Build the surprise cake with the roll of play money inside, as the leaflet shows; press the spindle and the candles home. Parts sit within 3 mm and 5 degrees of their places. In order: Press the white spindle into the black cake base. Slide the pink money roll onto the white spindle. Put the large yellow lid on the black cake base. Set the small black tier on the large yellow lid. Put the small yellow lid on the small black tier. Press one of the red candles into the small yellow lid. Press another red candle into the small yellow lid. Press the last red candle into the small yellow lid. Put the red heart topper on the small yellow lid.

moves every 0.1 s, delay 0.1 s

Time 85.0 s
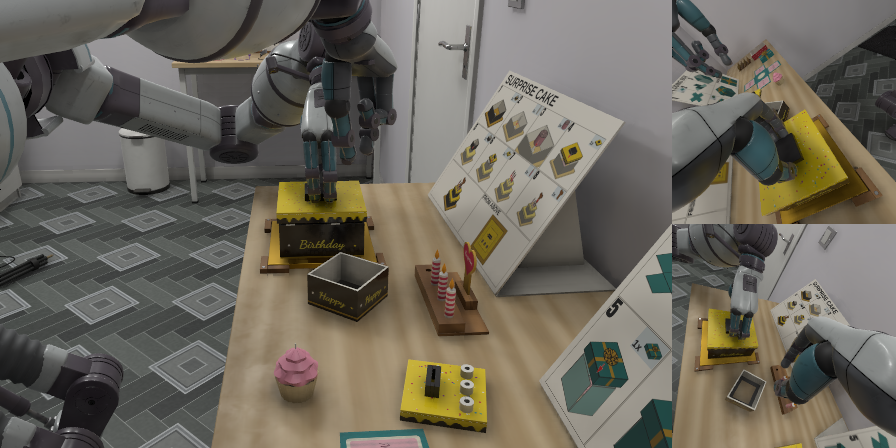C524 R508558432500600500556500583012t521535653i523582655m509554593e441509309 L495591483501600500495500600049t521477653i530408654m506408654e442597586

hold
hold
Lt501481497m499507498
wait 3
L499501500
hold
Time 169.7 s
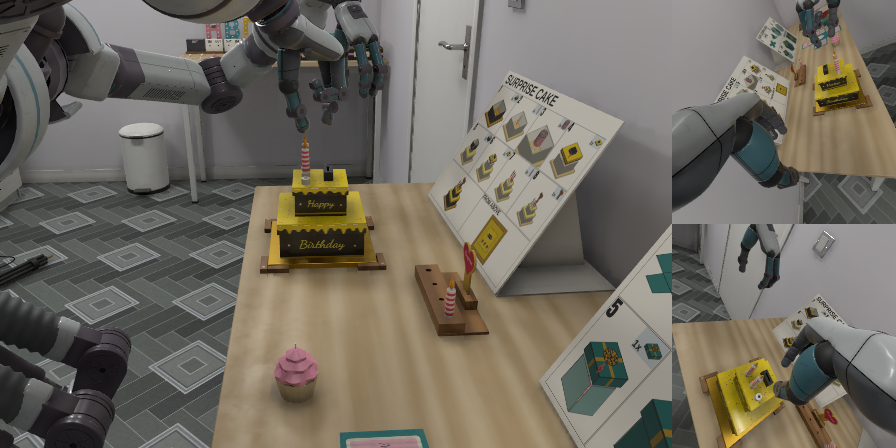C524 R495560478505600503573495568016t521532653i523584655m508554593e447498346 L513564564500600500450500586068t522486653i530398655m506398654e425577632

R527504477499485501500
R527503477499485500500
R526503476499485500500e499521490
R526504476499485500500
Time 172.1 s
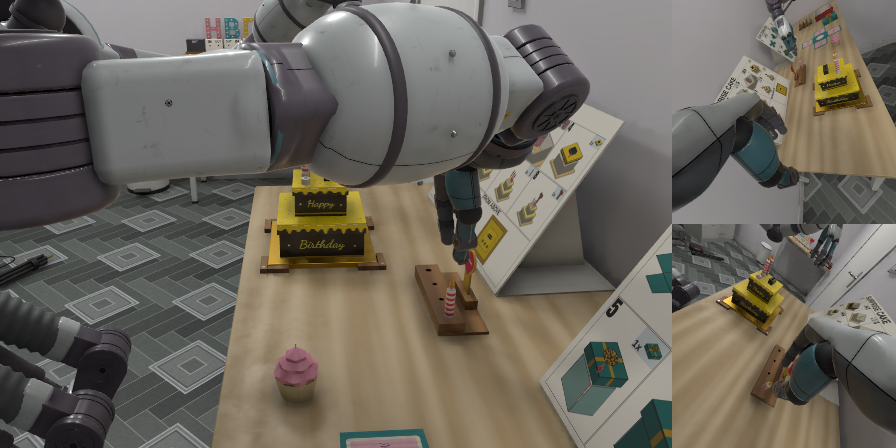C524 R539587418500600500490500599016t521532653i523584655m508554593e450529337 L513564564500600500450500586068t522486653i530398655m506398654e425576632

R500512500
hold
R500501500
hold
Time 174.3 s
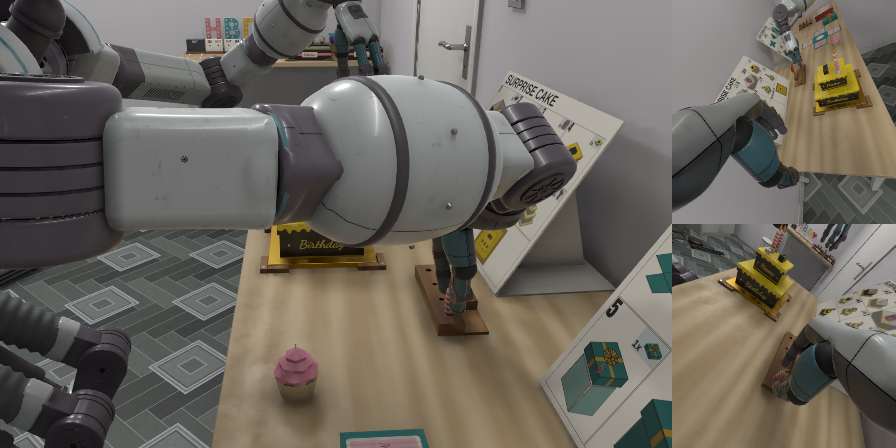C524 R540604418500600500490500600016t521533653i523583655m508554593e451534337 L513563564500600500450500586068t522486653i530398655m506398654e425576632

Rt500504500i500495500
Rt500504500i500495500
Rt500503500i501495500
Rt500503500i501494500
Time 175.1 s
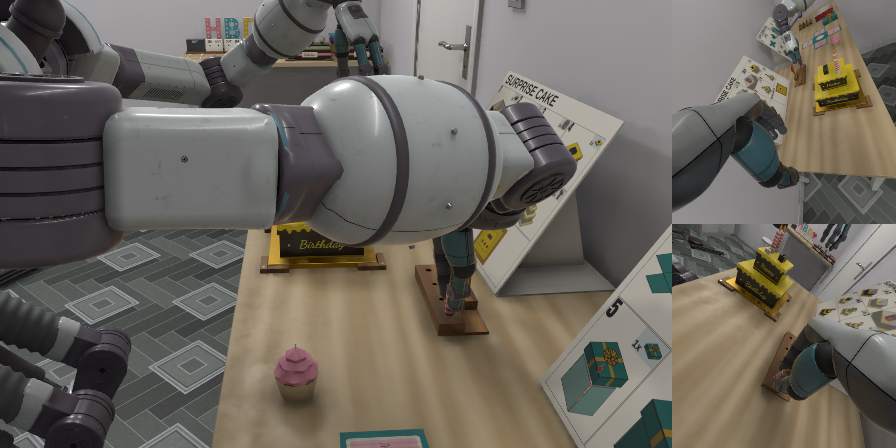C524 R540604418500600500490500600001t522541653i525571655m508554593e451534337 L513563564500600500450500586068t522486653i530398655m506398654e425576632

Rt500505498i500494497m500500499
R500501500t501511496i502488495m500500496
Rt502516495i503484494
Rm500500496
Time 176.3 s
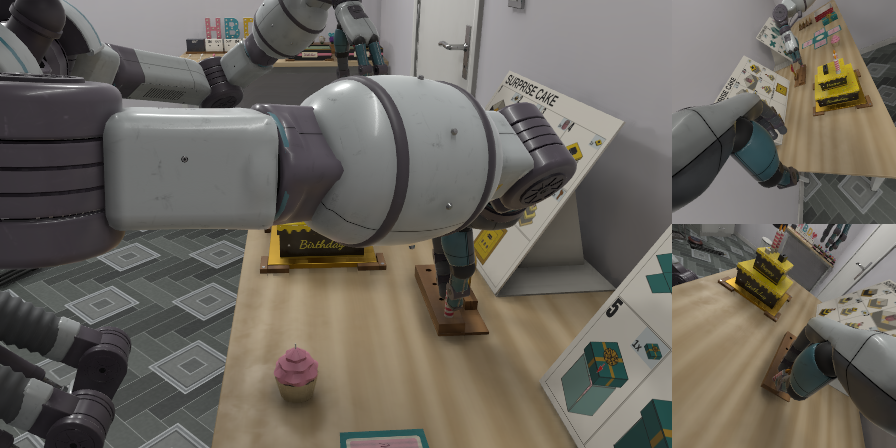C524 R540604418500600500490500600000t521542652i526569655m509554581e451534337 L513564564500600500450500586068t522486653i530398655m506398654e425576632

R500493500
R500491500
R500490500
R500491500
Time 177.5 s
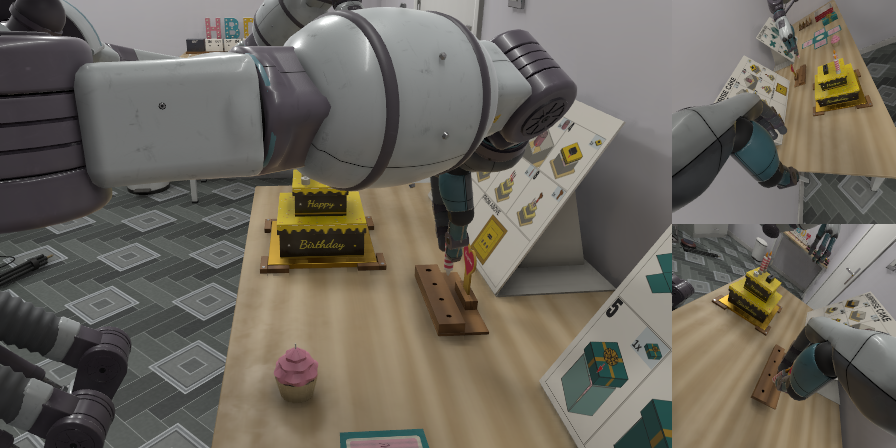C524 R537585421501600500497500600000t521543652i526569655m509555580e448528336 L513564564500600500450500586068t522486653i530398655m506398654e425577632

R482482519500512501500
R482482519500512500500
R482483520501512500500
R483482521501512500500
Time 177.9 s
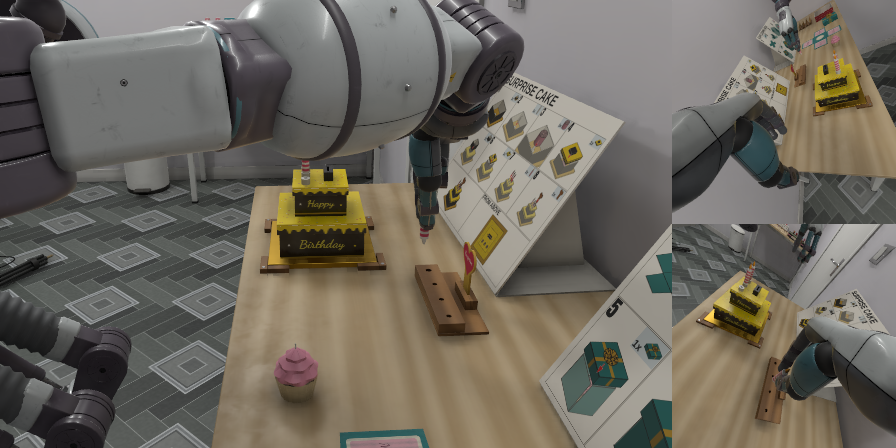C524 R530579428500600499513501599000t522543652i526569655m509555579e444526333 L513563564500600500450500587068t522486653i530398655m506398654e425577632

R483482520500512500500
R483483520500512500500
R482484520501512500500
R481487521501513499500
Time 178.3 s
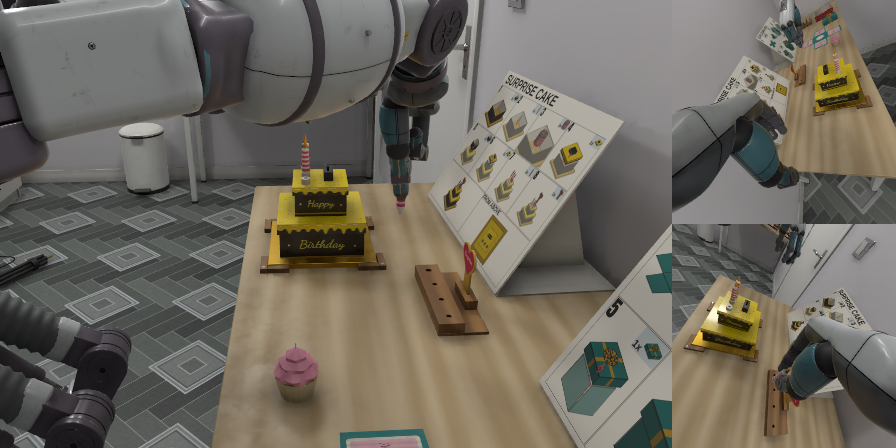C524 R523571437500600499530501595000t522543652i526569655m509555579e440522332 L513564564500600500450500586068t522486653i530398655m506398654e425577632

R479492521501513499500
R478496522501512499500t504514496e495496498
R479498523502512499500e497497499
R479498524502513499500e499495501
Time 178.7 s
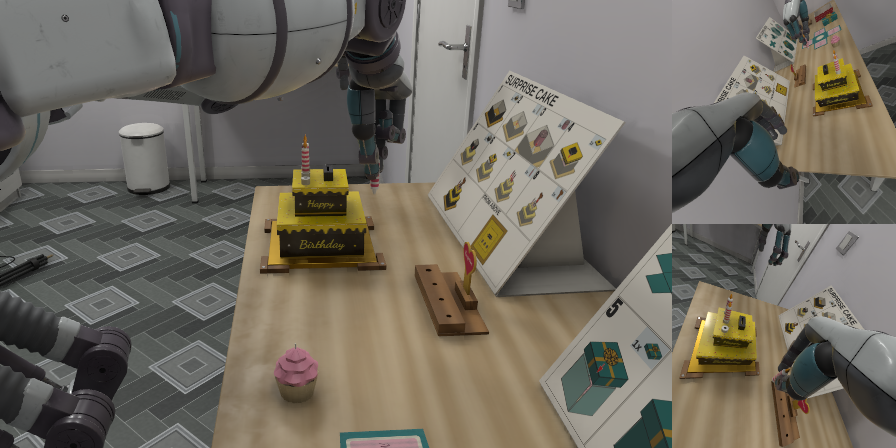C524 R515568446501600500547499588000t522543652i526569655m509555579e437519330 L513563564500600500450500586068t522486653i530398655m506398654e425577632

R478497525502513499500
R478497525501513499500
R479497524501513499500
R479497524501513499500
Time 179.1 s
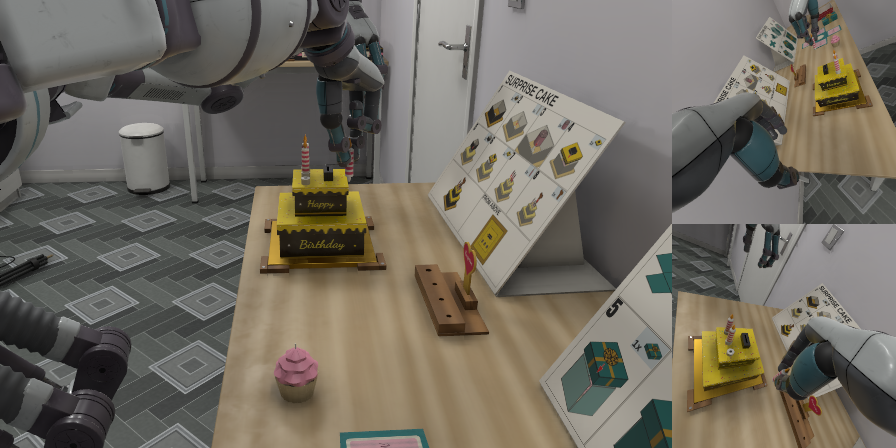C524 R506567457503600502563497577000t522543652i526569655m509555579e438515332 L513563564500600500450500586068t522486653i530398655m506398654e425577632

R479497524501512499500
R479497524501512499500
R479497524502512499500e512484515
R479499524501510500500e515485517
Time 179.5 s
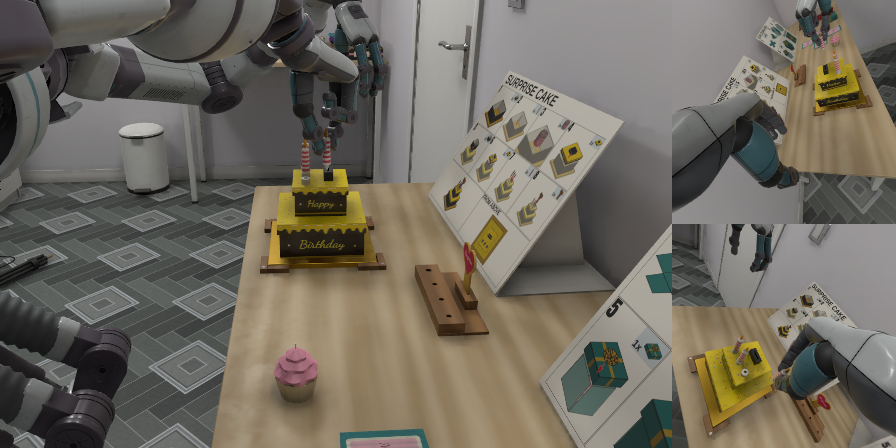C524 R497566467504600503576495565000t522543652i526569655m509555579e441508336 L513564564500600500450500587068t522486653i530398655m506398654e425576632

R481503523500506500500
R486508519
R491514512
R496515505
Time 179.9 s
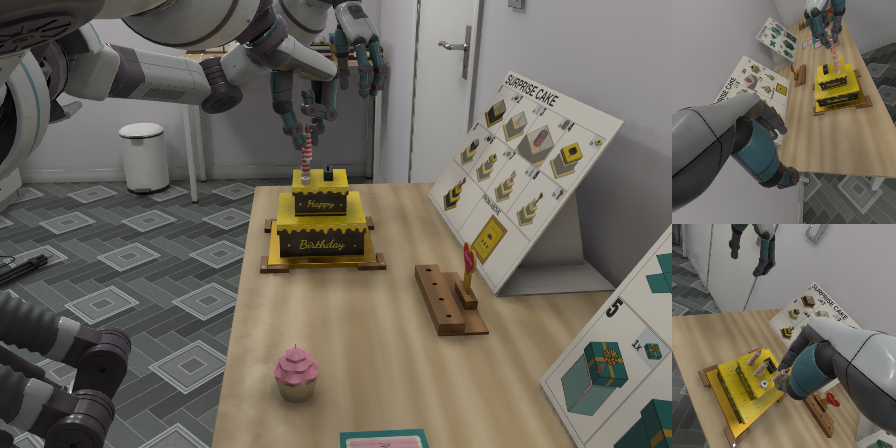C524 R490568476505600503581494559000t523543652i526569655m509555579e447502344 L513564564500600500450500586068t522486653i530398655m506398654e425576632

R498512501501500500500
R499507500
hold
hold
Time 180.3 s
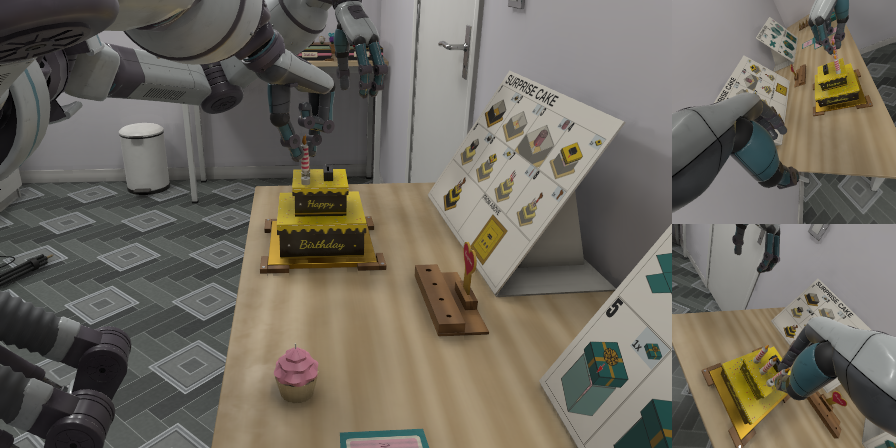C524 R489572476505600504581494559000t522543652i526569655m509555579e449503345 L513563564500600500450500586068t522486653i530398655m506398654e425576632

R501500500
hold
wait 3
R500501500499500501500
hold
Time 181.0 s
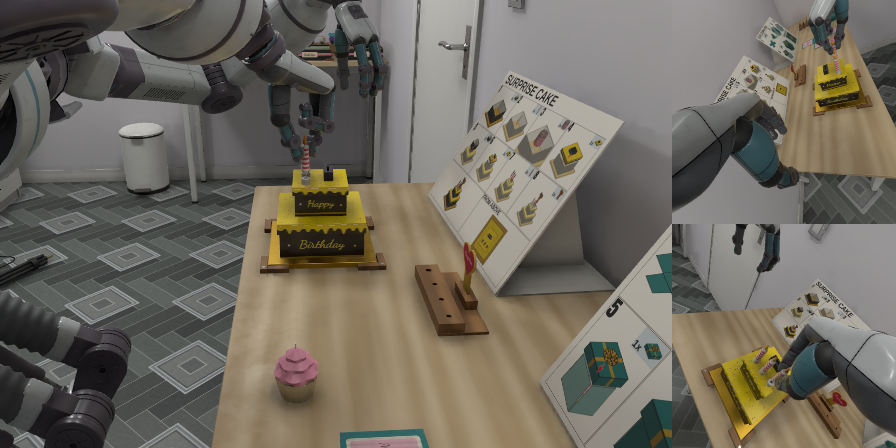C524 R490572476505600503581494559000t522543652i526569655m509555579e449503345 L513563564500600500450500586068t522486653i530398655m506398654e425576632

R500501501499500501500
R500501501499500501500
hold
R500500500499500500500
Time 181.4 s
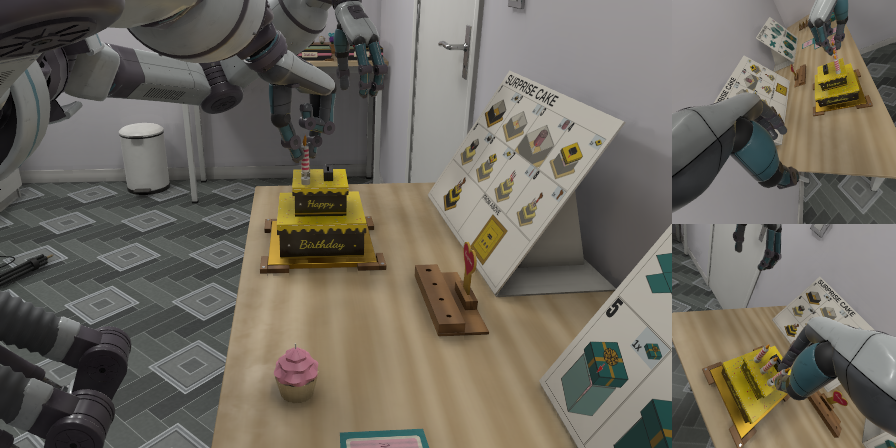C524 R490573476503600502581496559000t522543652i526569655m509555579e450502346 L513563564500600500450500586068t522486653i530398655m506398654e425576632

R500500500
R500501500
R500502500
hold
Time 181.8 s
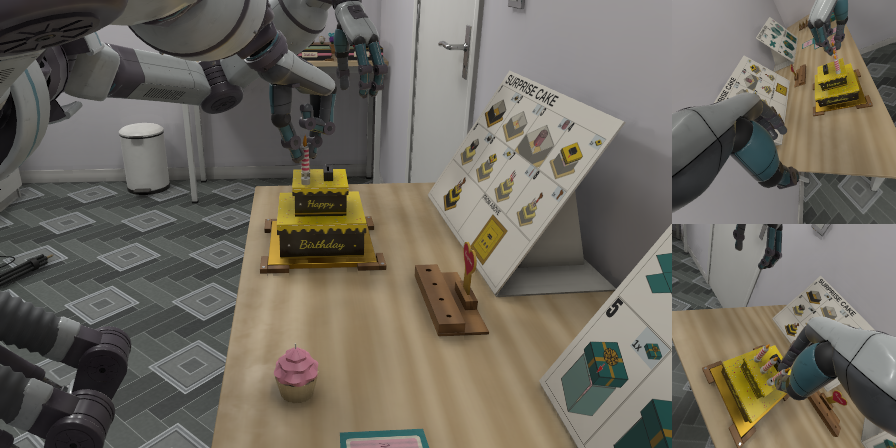C524 R490573476503600501581497559000t522543652i526569655m509555579e450502346 L513563564500600500450500586068t522486653i530398655m506398654e425576632

R500502500
R500502501
R500502501
R500502500
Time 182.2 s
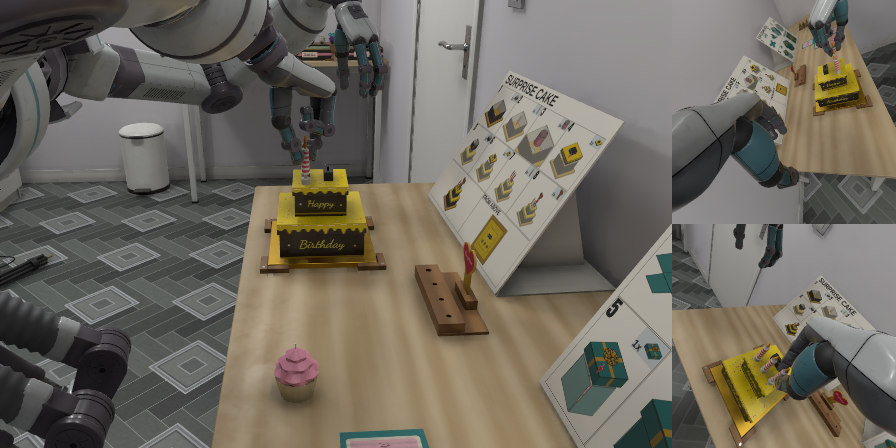C524 R490574477503600501581497559000t523543652i526569655m509555579e450502346 L513563564500600500450500586068t522486653i530398655m506398654e425576632

hold
hold
hold
R499501500t504517494i502483493
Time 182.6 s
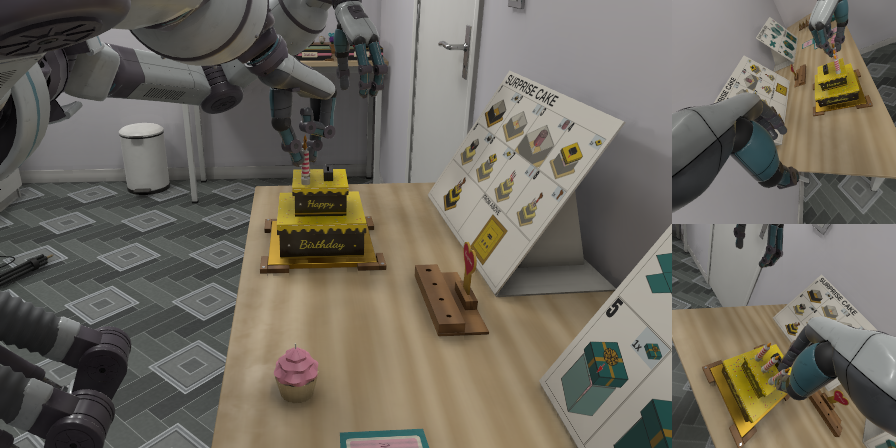C524 R490574476503600501581497559000t523543652i526569655m509555579e451502346 L513563564500600500450500586068t522486653i530398655m506398654e425576632

Ri502482493
R500502500t504518494
R500502500
R500503499
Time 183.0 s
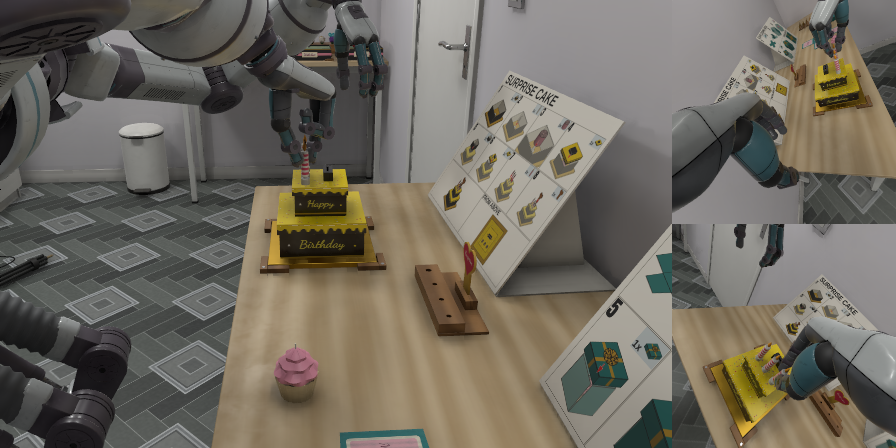C524 R489575477503600501581497559000t523543652i525569655m509555579e451503346 L513563564500600500450500586068t522486653i530398655m506398654e425576632

hold
R500502500
R500503500
hold
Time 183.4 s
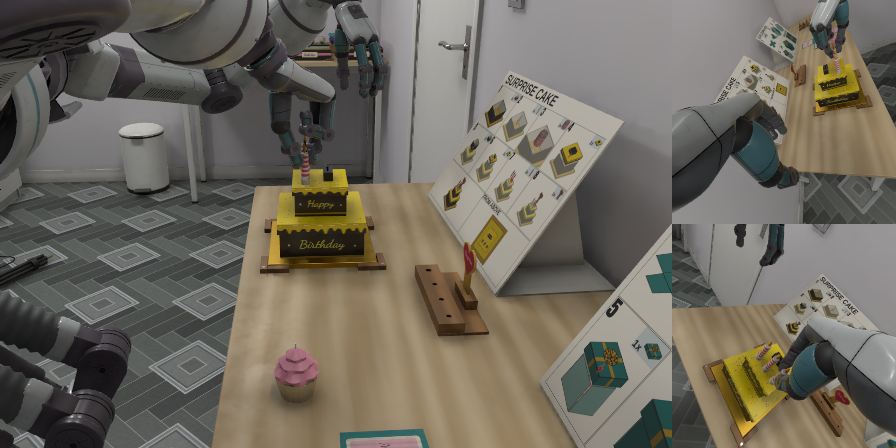C524 R489576476503600501581497559000t523543652i525569655m509555579e451503346 L513563564500600500450500586068t522486653i530398655m506398654e425576632

R500504500
R500504500
R500505500
Re502504500
hold
R500506500t502518495i503481493
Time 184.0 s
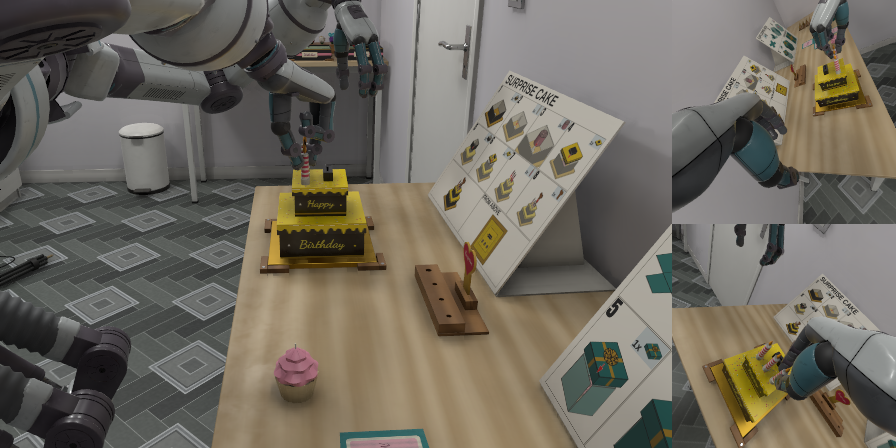C524 R489576476504600501581496559000t523543652i525569655m509555579e451503346 L513563564500600500450500586068t522486653i530398655m506398654e425576632

hold
hold
hold
R501505500
hold
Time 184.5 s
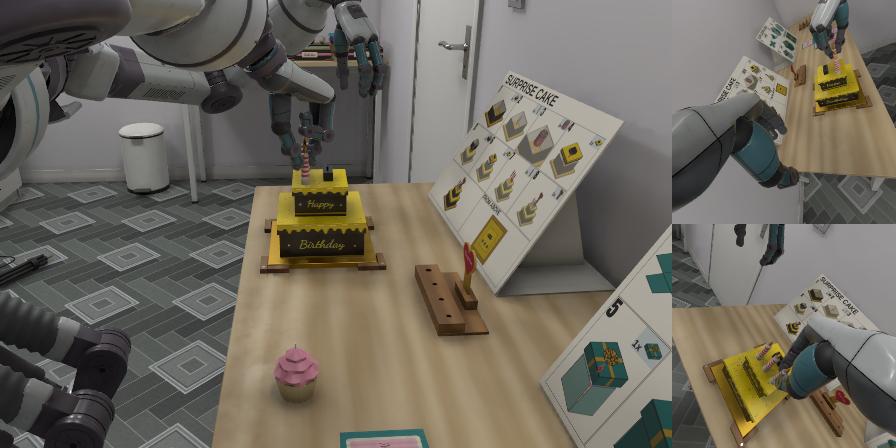C524 R489576476504600501581496559000t522543653i524569655m509555579e451504346 L513563564500600500450500586068t522486653i530398655m506398654e425577632

R501504500
R500503499
R500502499
R500501500
R500499500
hold
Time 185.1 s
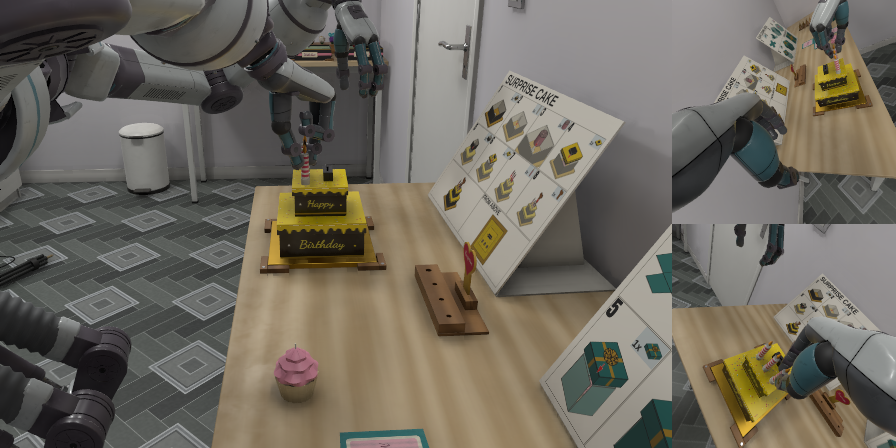C524 R489576476503600501581497559000t522543653i524569655m509555579e451503346 L513563564500600500450500586068t522486653i530398655m506398654e425577632

R500499500
R500499500
hold
hold
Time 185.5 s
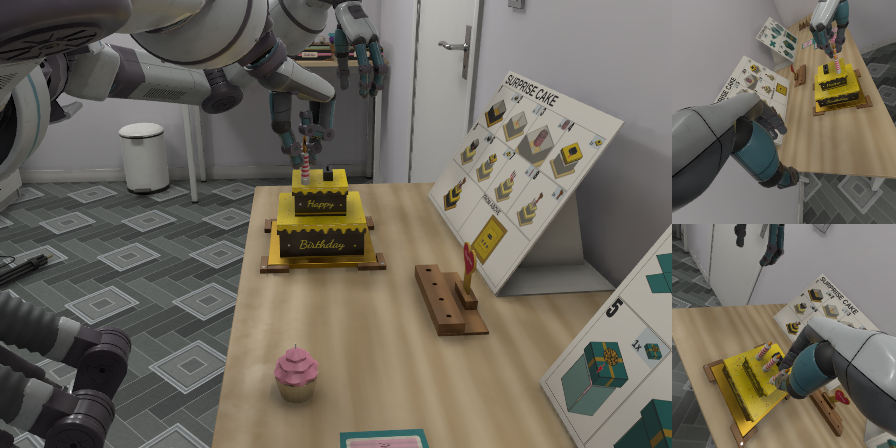C524 R489575476503600501581497559000t522543653i524569655m509555579e451503346 L513563564500600500450500586068t522486653i530398655m506398654e425577632

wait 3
R500501500
hold
R500502500
hold
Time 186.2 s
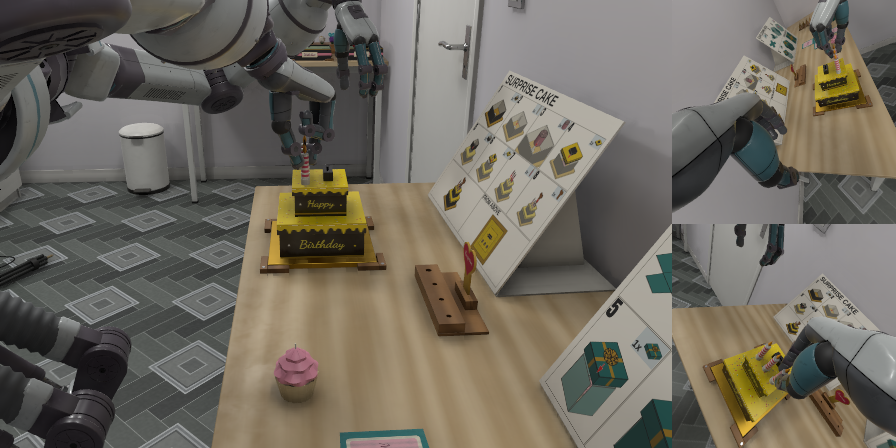C524 R489576476503600501581497559000t522543653i524569655m509555579e451503346 L513563564500600500450500586068t522486653i530398655m506398654e425577632

Rt501518494
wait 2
Rt501509497i502490496
Rt501500500i500499500
Ri500501500
Rt500499500
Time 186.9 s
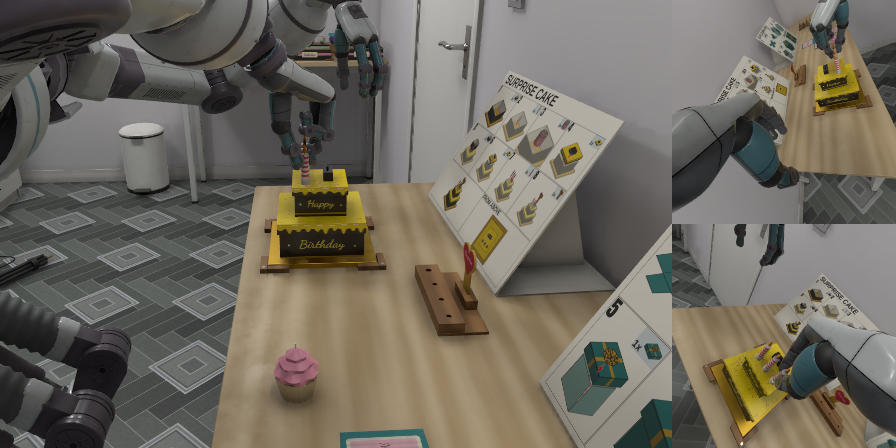C524 R489576476503600501581497559001t522542653i524571655m509555579e451503346 L513563564500600500450500586068t522486653i530398655m506398654e425577632

Ri500501500
Rt500499500
Rt500495500i499505500m500500501
Rt500491500i499511499m500500502
Rt500492500m500499509
Rt499496500i499506500m500499506
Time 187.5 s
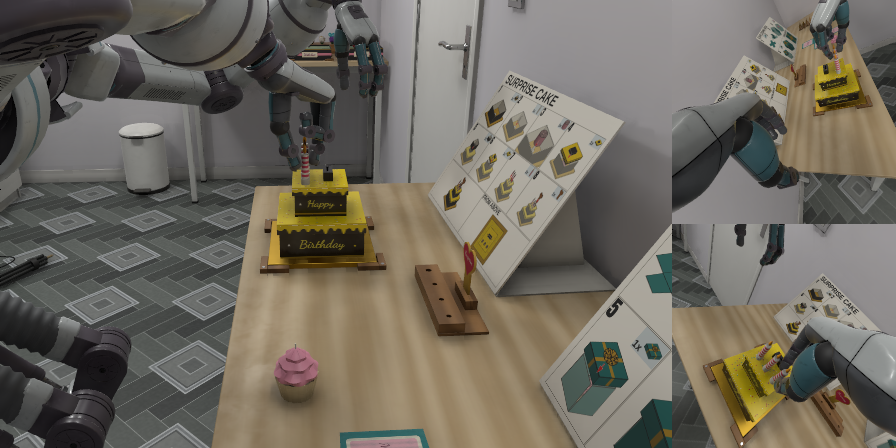C524 R489576476503600501581497559009t522536653i524576655m509555580e451503346 L513563564500600500450500586068t522486653i530398655m506398654e425577632

Rt499500500m500497506
Rt500501500m500498505
Rm500499504
hold
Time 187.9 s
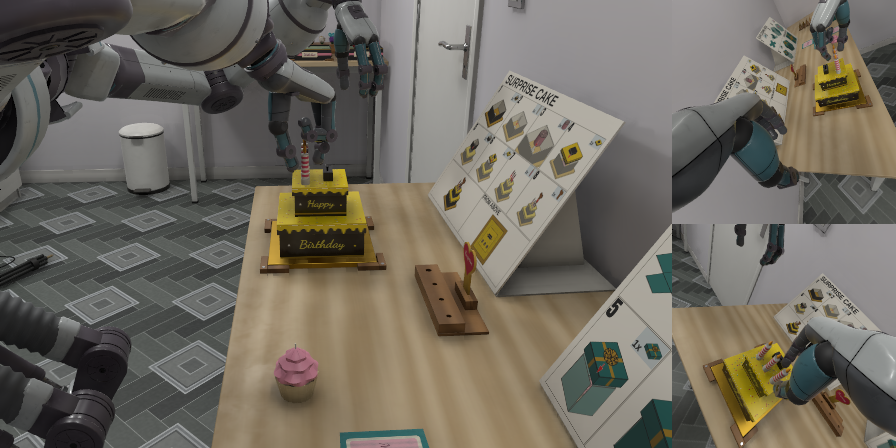C524 R489576476503600501581497559014t521533653i523583655m509552588e451503346 L513563564500600500450500586068t522486653i530398655m506398654e425577632

Rm500501502
Rm500501502
Rm500501502
R500498500m500501501
R500495500m500501501
R500488500
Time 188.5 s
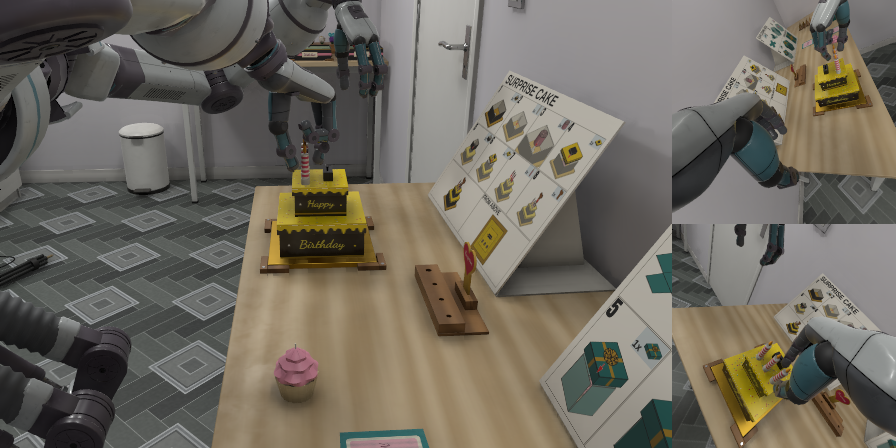C524 R489576476503600501581497559014t521533653i523583655m509553592e451503346 L513564564500600500450500586068t522486653i530398655m506398654e425577632

R500481500e496495499
R500474500
R501471499500501500500
R507475496500503500500
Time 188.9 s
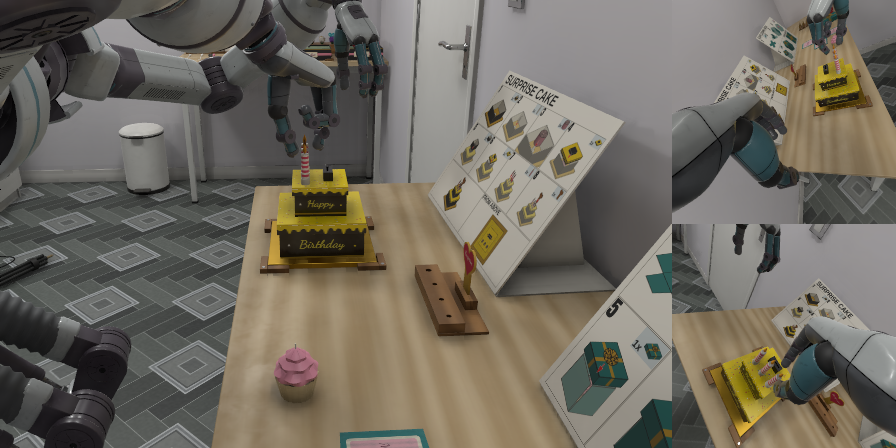C524 R489568476503600501581497559014t521533653i523583655m509554593e449501346 L513563564500600500450500586068t522486653i530398655m506398654e425576632

R515485490500505500500
R522495484500507500500
R527500480500508500500e496509492
R528502480500509500500e498510493
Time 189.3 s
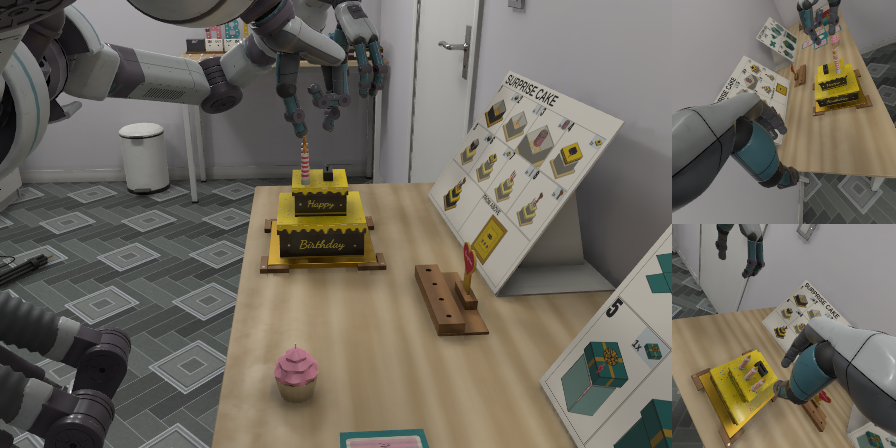C524 R495561473504600501585496553014t521533653i523583655m509554593e446499344 L513564564500600500450500586068t522486653i530398655m506398654e425576632

R528502480500509499500
R528502480500509499500
R528502480500510499500
R528503480500510499500
